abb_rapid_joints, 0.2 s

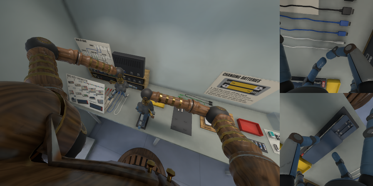R joints 15 60 -97 107 59 -93 3, 476 116 63, 0 0 -100, 0 100 0, 60, tips 0 -40 179, 142 0 161, 0 39 178, -142 0 161. L joints 57 99 -127 108 87 -52 -81, 594 382 78, -1 0 -100, 64 77 -1, 7, tips 0 13 163, 146 0 158, 0 -13 163, -146 0 158. Torso joints 401. Base. Head 20 52. Camera 108 29 838, 58 21 -79, 34 -94 0
T_ROB_R: MoveAbsJ [15.2,59.7,-97.0,107.5,59.0,-92.7,3.4], vmax, fine, tool0;
T_ROB_R: g_MoveTo 59.7;
T_ROB_R: Set_thumb [0.0,-40.0,178.5];
T_ROB_R: Set_index [141.6,0.1,161.5];
T_ROB_R: Set_middle [0.0,39.2,178.1];
T_ROB_R: Set_ring [-142.0,0.1,161.1];
T_ROB_L: MoveAbsJ [57.3,98.7,-127.4,108.3,86.9,-52.0,-81.0], vmax, fine, tool0;
T_ROB_L: g_MoveTo 6.8;
T_ROB_L: Set_thumb [0.0,12.9,162.7];
T_ROB_L: Set_index [145.7,0.0,157.5];
T_ROB_L: Set_middle [-0.3,-13.5,163.0];
T_ROB_L: Set_ring [-145.8,0.0,157.8];
Set_torso [400.6];
Set_base [0.0,0.0,0.0];
Set_head [20.0,51.6];

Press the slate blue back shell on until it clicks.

T_ROB_R: MoveAbsJ [15.1,59.8,-96.8,107.5,59.2,-92.9,3.5], vmax, fine, tool0;
T_ROB_R: g_MoveTo 52.6;
T_ROB_R: Set_thumb [0.0,-36.5,178.6];
T_ROB_R: Set_index [145.9,0.1,157.1];
T_ROB_R: Set_middle [0.0,36.6,178.7];
T_ROB_R: Set_ring [-145.4,0.1,158.1];
T_ROB_L: g_MoveTo 6.9;
T_ROB_L: Set_thumb [0.0,13.0,162.7];
T_ROB_L: Set_index [145.6,0.0,157.7];
T_ROB_L: Set_middle [-0.3,-13.6,162.9];
T_ROB_L: Set_ring [-144.9,0.0,158.4];
Set_head [19.9,51.6];
